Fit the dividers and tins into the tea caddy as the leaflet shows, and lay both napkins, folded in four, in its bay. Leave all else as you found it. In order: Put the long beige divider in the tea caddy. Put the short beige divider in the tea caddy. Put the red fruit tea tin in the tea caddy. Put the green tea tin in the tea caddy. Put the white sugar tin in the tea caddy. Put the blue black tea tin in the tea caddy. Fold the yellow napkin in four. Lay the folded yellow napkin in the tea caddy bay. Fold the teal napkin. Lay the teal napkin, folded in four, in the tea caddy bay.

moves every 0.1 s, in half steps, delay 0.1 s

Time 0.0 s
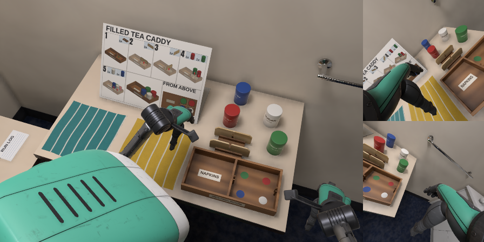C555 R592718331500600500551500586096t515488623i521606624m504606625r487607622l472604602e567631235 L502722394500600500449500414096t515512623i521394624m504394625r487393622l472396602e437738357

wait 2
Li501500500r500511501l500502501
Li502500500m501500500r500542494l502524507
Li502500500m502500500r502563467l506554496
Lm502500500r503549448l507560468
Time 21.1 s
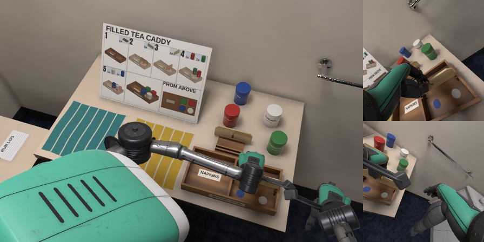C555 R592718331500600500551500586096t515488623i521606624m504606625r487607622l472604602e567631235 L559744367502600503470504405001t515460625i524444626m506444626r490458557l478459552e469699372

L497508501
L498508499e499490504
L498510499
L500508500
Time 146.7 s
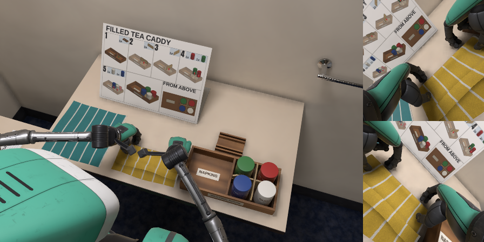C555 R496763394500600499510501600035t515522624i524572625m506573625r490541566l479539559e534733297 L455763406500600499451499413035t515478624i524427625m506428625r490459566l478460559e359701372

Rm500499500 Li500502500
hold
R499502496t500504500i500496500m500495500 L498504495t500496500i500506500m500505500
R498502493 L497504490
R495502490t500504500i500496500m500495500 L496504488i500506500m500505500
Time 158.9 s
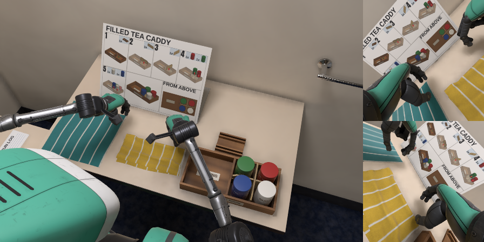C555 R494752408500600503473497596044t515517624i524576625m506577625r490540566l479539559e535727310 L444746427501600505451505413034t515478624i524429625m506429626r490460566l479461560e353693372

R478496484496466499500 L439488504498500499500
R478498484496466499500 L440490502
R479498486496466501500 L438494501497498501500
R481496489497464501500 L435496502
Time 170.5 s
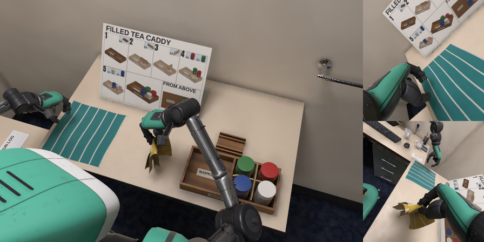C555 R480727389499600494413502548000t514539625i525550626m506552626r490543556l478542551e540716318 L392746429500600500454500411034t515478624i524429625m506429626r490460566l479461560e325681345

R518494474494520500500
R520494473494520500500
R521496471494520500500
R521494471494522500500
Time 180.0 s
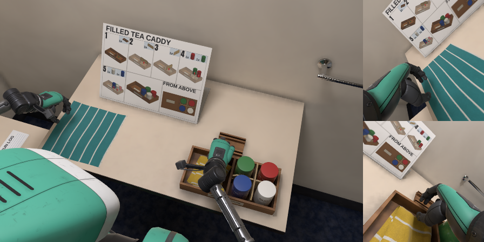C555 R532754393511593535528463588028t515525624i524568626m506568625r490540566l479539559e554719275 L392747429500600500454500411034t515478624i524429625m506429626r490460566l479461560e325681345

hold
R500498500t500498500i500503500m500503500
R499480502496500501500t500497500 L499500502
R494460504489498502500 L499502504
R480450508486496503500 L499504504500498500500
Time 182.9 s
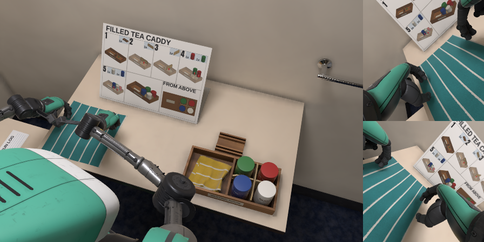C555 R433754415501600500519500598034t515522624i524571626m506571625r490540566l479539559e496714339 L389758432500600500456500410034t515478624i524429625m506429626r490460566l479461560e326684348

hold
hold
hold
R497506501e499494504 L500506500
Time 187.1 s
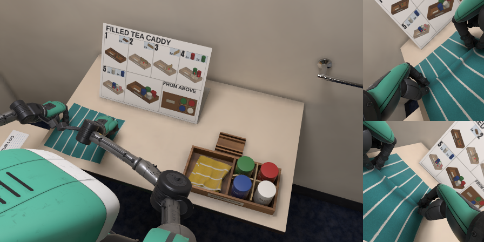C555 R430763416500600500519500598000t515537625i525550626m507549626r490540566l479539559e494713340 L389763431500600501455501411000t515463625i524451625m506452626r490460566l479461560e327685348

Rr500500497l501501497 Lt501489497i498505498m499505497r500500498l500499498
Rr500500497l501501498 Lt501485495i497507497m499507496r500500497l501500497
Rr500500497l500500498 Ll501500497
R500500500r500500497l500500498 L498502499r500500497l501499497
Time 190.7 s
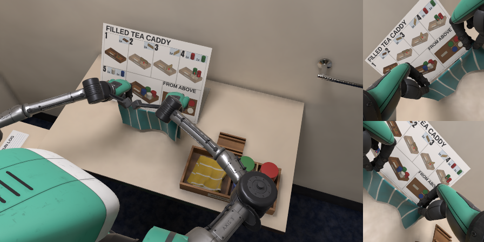C555 R494735421502600506516493598000t515538625i524549625m507549626r490543556l478542551e545690328 L453735433502600506457506410000t515462625i524451625m506451626r490457556l478459551e362692376

hold
R498498499501500498500
L500498500
hold
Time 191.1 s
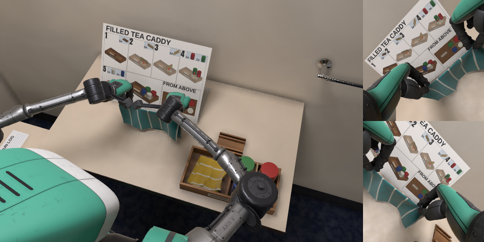C555 R495734421502600507516493598000t515538625i524549625m507549626r490543556l478542551e545690328 L453735433502600506457507410000t515462625i524451625m506451626r490457556l478459551e362692376

hold
hold
hold
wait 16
R500506489 L497506490
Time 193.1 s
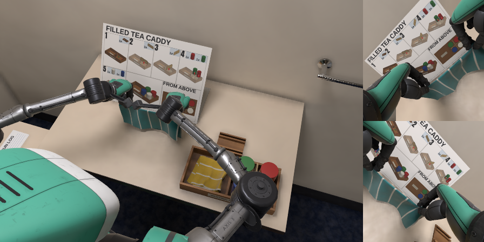C555 R495734421502600507516493598000t515538625i524549625m507549626r490543556l478542551e545690328 L453735433502600506457507410000t515462625i524451625m506451626r490457556l478459551e362692376

R499510480502500501500 L494512481503500499500
R497514473504500499500 L492514474504500499500
R494512468504500499500 L493512472505500498500
R492512463504500499500 L493512468505500498500
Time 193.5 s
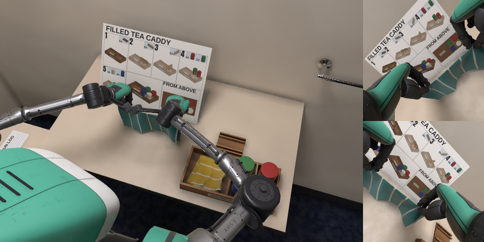C555 R494736418502600508516491598000t515538625i524549625m507549626r490543556l478542551e547692326 L452737430502600508457508410000t515462625i524451625m506451626r490457556l478459551e360693375

R491510461505500498500e518502481 L490510462507500498500
R490508456508500496500 L490508456507500498500
R490506452507500498500 L487510453507500498500
R488510451507500498500 L485512452507500498500e474500484
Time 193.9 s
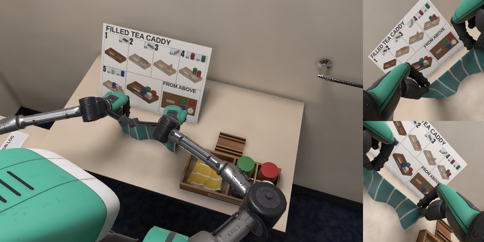C555 R492739409504599514516486598000t515538625i524549625m507549626r490543556l478542551e551693320 L451739421504599514458514411000t515462625i524451625m506451626r490457556l478459551e353695371

R485516454508500496500 L485516452507500498500
R485520454508500496500 L484520456507500498500
R487522455507500498500m499493497 L486524457508500496500
R487528455507500498500 L488526457508500496500
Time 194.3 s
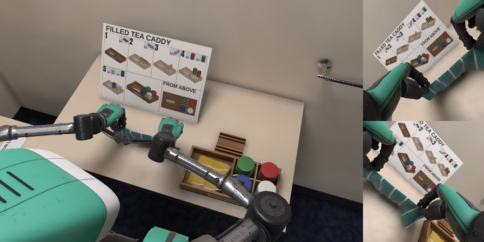C555 R489741400506598519516480597000t515538625i524549625m507549626r490543556l478542551e553696317 L448742413506598519458519411000t515462625i524451625m506451626r490457556l478459551e349696369

R486530457508500496500e504514484 L487528459507500498500
R488532462508500496500 L488530462507500498500
R491532467507500498500 L489532466507500498500
R492536469507500498500 L490536469507500498500
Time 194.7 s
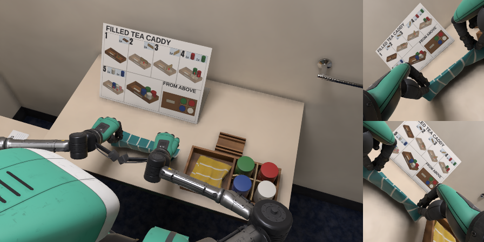C555 R487747391507597525516474595000t515538625i524549625m507549626r490543556l478542551e554699313 L445748404508597524458525413000t515462625i524451625m506451626r490457556l478459551e345699364

R491534471507500498500 L491534473507500498500
R492530476505500498500 L491530478507500498500
R493528478505500498500 L492526480507500498500
R493524483505500498500 L493524485
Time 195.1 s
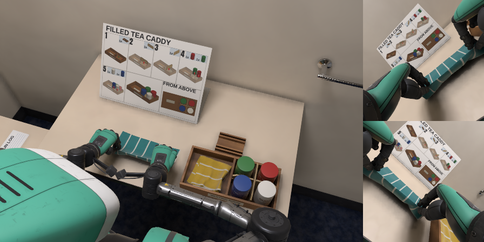C555 R485755385509595530515469594000t515538625i524549625m507549626r490543556l478542551e553705309 L443755398509595530459531414000t515462625i524451625m506451626r490457556l478459551e343703360

R496520488505500498500 L495522490504500499500
R498512493 L498514495
hold
hold
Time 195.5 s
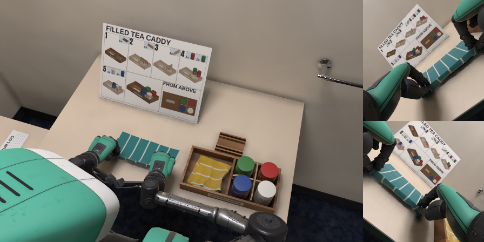C555 R484759383510594532515466593000t515538625i524549625m507549626r490543556l478542551e553707308 L443759396510594532459534415000t515462625i524451625m506451626r490457556l478459551e343705359

hold
R501490503497500501500e504488506 L500490500497500501500
R502478507493500502500 L502478501493500502500
R501466509490500503500 L503468503490500503500e502478513
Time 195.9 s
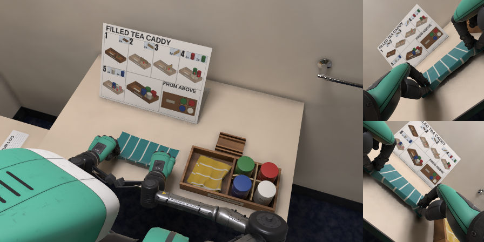C555 R484757383509595530515469594000t515538625i524549625m507549626r490543556l478542551e553705310 L443757396509595530459531414000t515462625i524451625m506451626r490457556l478459551e343704360

R501462509488498504500 L502462505488500504500
R500458511488498504500 L504458506488502504500
R502458511488500504500 L504456508488502504500
R501460509490500503500 L505456510490500503500
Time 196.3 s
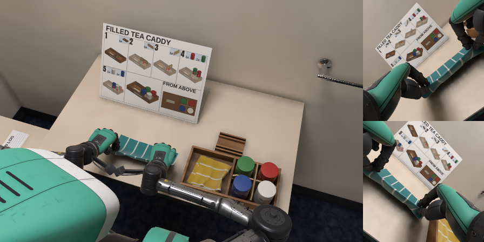C555 R484749385507597522515477596000t515538625i524549625m507549626r490543556l478542551e554700311 L443749397507597522458523412000t515462625i524451625m506451626r490457556l478459551e344699363

R502462507491500501500 L505460510490500503500
R502468507493500502500 L505468508493500502500
R503474510495500502500 L504474508495500502500
R502486505
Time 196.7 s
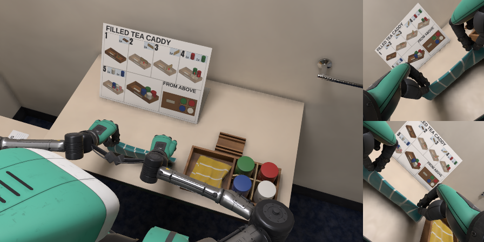C555 R485742387505598517516483597000t515538625i524549625m507549626r490543556l478542551e554697313 L444742399505598517457517411000t515462625i524451625m506451626r490457556l478459551e345696365

L502494501
hold
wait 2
R499500497503500499500 L500500500503500497500
R499498497507500498500 L498500499508500496500
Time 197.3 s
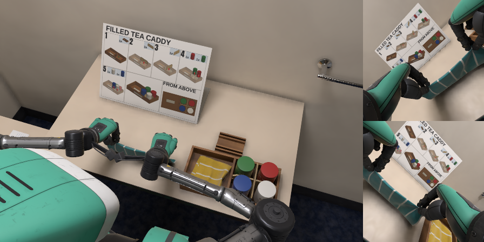C555 R485741387505598517516483597000t515538625i524549625m507549626r490543556l478542551e554697313 L444741399505598517457517411000t515462625i524451625m506451626r490457556l478459551e345696365

R501500496511500498500 L497500497511500498500
R501500496514500497500e503500497 L497500497514500497500
R501500498515500495500 L498502495515500495500
R500500500515500495500 L499502496515500495500e494502494
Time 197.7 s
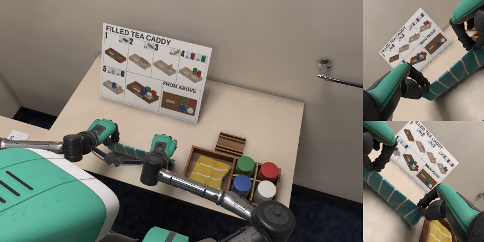C555 R485741387507597525515474595000t515538625i524549625m507549626r490543556l478542551e555698312 L444742399508597525458526413000t515462625i524451625m506451626r490457556l478459551e343698363

R499500497517500493500 L499498497517500493500
R499500496519500494500 L499500496519500494500
R498502495519500494500 L498502493519500494500
R499500497519500494500 L499502496519500494500
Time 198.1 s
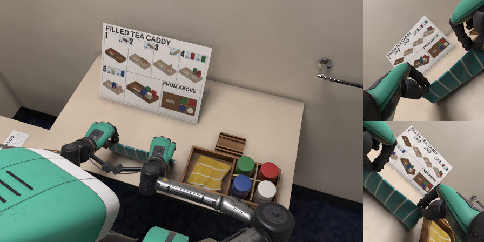C555 R485741387511593535514463592000t515538625i524549625m507549626r490543556l478542551e555699311 L444742399511593535459537417000t515462625i524451625m506451626r490457556l478459551e342698362

R498502495519500494500 L497504497519500494500
R498504493519500494500 L496504494519500494500
R497506490519500494500 L495504490519500494500
R498508489519500494500 L496506488519500494500
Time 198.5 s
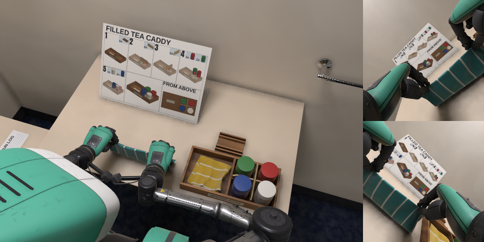C555 R485742386515585550512449585000t515538625i524549625m507549626r490543556l478542551e554703309 L444742398516585550461551424000t515462625i524451625m506451626r490457556l478459551e341701359

R498510489517500493500 L496510488519500494500
R496510488517502495500 L496512488517498495500
R495512485514500497500e494512500 L497514486512500496500
R496516482510500497500 L497516486510500497500
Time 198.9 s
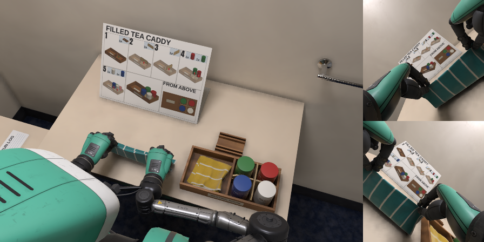C555 R484743384518579559510439578000t515538625i524549625m507549626r490543556l478542551e553706308 L443744396518579559463561430000t515462625i524451625m506451626r490457556l478459551e340704357

R496518482507500498500 L495520483507500498500
R493520483505500498500 L495518483505500498500
R495514490 L498512489503500499500
hold
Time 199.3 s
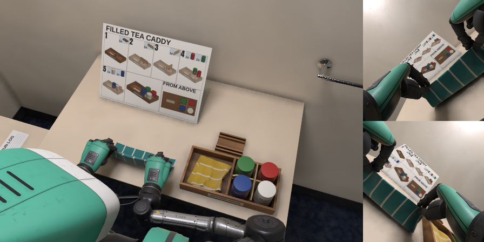C555 R483747381520575564509434575000t515538625i524549625m507549626r490543556l478542551e552709308 L442747393520575563465566434000t515462625i524452625m506451626r490457556l478459551e340707355

L500500500
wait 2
R501498498
R501492498 L500492500
R502480501 L499480502e499488508
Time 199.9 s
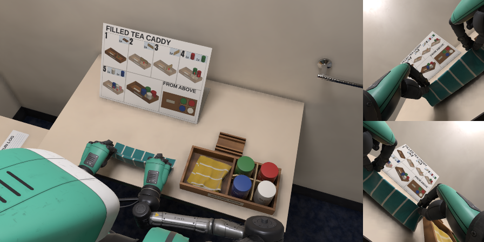C555 R483747380520574564508434575000t515538625i524549625m507549626r490543556l478542551e552709307 L442748393520575564465566434000t515462625i524452625m506451626r490457556l478459551e340707355

R502468505 L500468506
R504462512 L504460512
R506460519e505478508 L507458517
R506462524 L508464524
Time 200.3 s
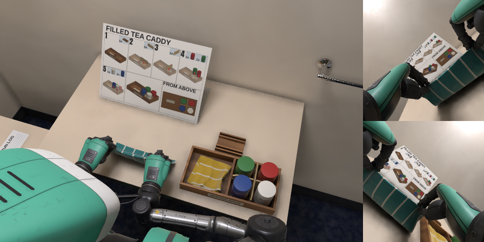C555 R484741382520574564508434575000t515538625i524549625m507549626r490543556l478542551e553706308 L443741394520575564465566434000t515462625i524452625m506451626r490457556l478459551e340704357

R508468524 L509470527
R510476525 L508476526
R508482520 L505482521
hold
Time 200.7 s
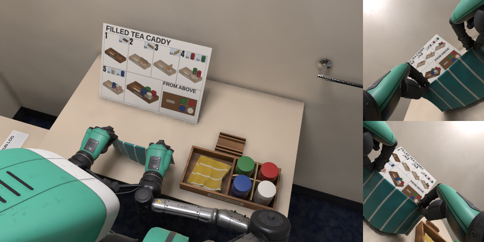C555 R485735386520575564508434575000t515538625i524549625m507549626r490543556l478542551e554703309 L444735399520575564465566434000t515462625i524452625m506451626r490457556l478459551e341702358

R499496502
hold
R500500500
hold
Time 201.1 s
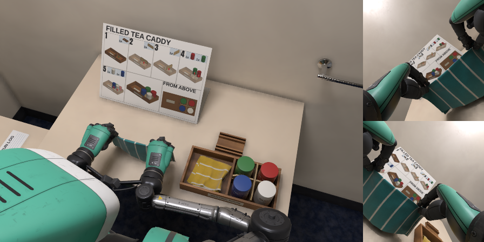C555 R485734388520574564508434575000t515538625i524549625m507549626r490543556l478542551e554703310 L444734400520575564465566434000t515462625i524452625m506451626r490457556l478459551e341702359

L500498500
hold
hold
hold
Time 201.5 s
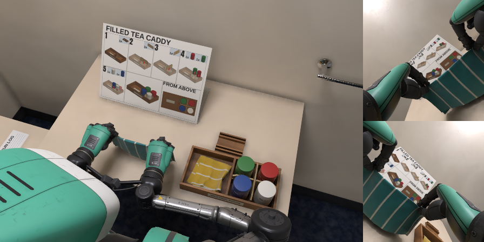C555 R485734388520574564508434575000t515538625i524549625m507549626r490543556l478542551e554703309 L444734400520575564465566434000t515462625i524452625m506451626r490457556l478459551e341702359

L500500500
hold
hold
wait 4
R503498510 L501498509
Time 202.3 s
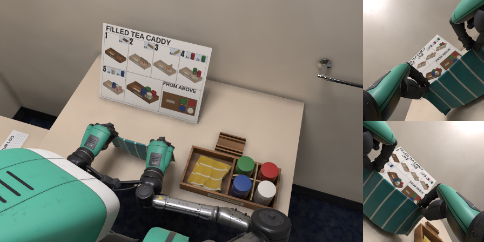C555 R485734388520574564508434575000t515538625i524549625m507549626r490543556l478542551e554703309 L444734400520575564465566434000t515462625i524452625m506451626r490457556l478459551e341702359

R506496519 L505496517
R508496524 L508496524
R511498527 L511496527
R510496531e498488510 L510496531
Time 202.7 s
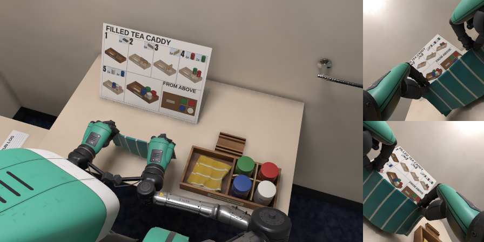C555 R487733392520574564508434575000t515538625i524549625m507549626r490543556l478542551e554702310 L446734404520575564465566434000t515462625i524452625m506451626r490457556l478459551e342702360

R511496536 L510496531
R510496538 L511496534
R512498538 L512496538
R514500539 L512496543e515496516
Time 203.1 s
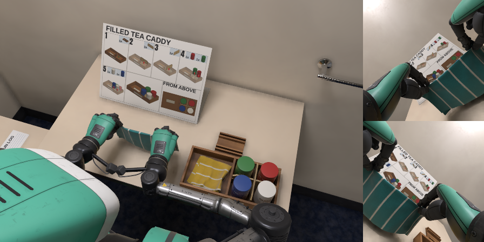C555 R489733399520575564509434575000t515538625i524549625m507549626r490543556l478542551e554701312 L448733410520575563465566434000t515462625i524452625m506451626r490457556l478459551e344702362

R515500541 L514498543
R516500544e495492515 L514498543
R515498546 L513496545
R515500546 L513500545
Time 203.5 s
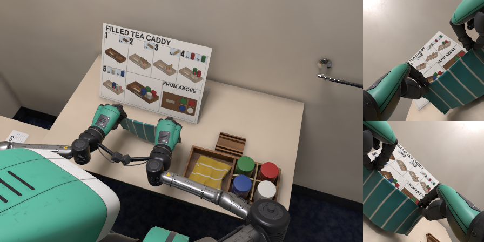C555 R492733408520574564509434575000t515538625i524549625m507549626r490543556l478542551e553700314 L451733420520575563465566434000t515462625i524452625m506451626r490457556l478459551e347701365

R515502546 L515504546
R516510544 L516512544e523502513
R514518537 L512518536
R502522507 L504524508
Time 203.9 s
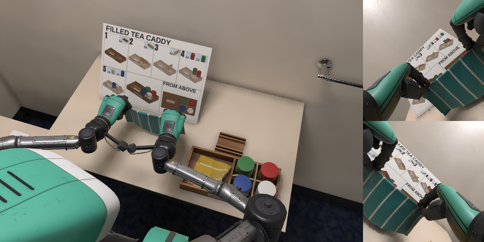C555 R495734418520575564509434575000t515538625i524549625m507549626r490543556l478542551e551699317 L454734430520575563465566434000t515462625i524452625m506451626r490457556l478459551e352702368

R490524475e499510496 L493526478
R483520458 L485520460
R483514453 L483514452
R484512450 L483510452
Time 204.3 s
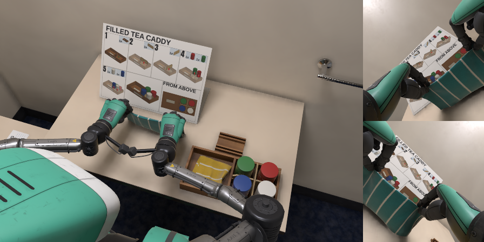C555 R494739414520574564508434574000t515538625i524549625m507549626r490543556l478542551e551702316 L453739426520575564465566434000t515462625i524452625m506451626r490457556l478459551e350704365

R484512450e505508487 L485512452e483500488
R484514450500502500500 L485514452502500501500
R483514452502502501500 L487514453
R485516454 L486518457
